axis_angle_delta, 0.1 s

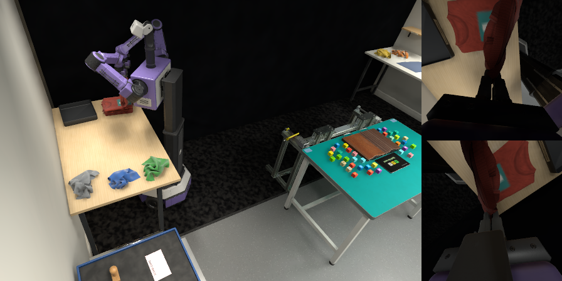R 355 -185 1087, 0 0 -100, 98 21 0, 7. L 319 -38 1088, 0 1 -100, -96 -28 0, 10. Base. Camera -675 1688 2219, 11 -75 -65, -97 -22 8

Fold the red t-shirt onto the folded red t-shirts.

right position: 0.8 -1.7 -0.2; rotation: 0.00 0.00 1.00 9.0; gripper: 0.5
left position: -1.4 -2.5 0.0; rotation: 0.00 0.00 1.00 9.0; gripper: 0.5
base: 0.0 0.0 0.0
